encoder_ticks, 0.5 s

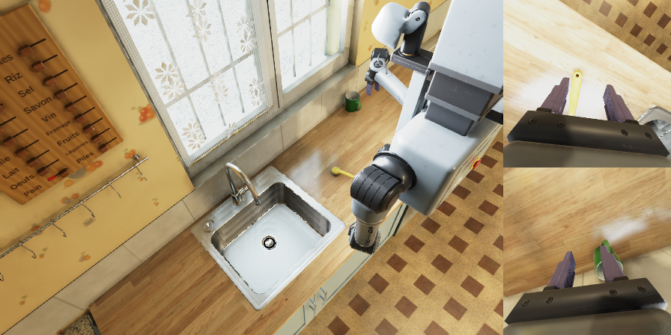R joints 30 20 9 70 44 -109 -49, 529 -516 167, 0 0 -100, 21 98 0, 46. L joints -2 1 -66 107 -8 -105 90, 173 -107 88, 0 0 -100, -29 96 0, 62. Torso joints 641. Base. Camera -168 723 1325, 54 -31 -78, -65 -74 -15
2384,2280,2156,2850,2547,812,1490,46,2020,2058,1293,3261,1961,854,3077,62,641,0,0,2048

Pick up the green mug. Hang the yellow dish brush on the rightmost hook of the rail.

2382,2281,2155,2851,2548,810,1491,46,2018,2058,1292,3262,1961,854,3077,62,641,61,-1,2055
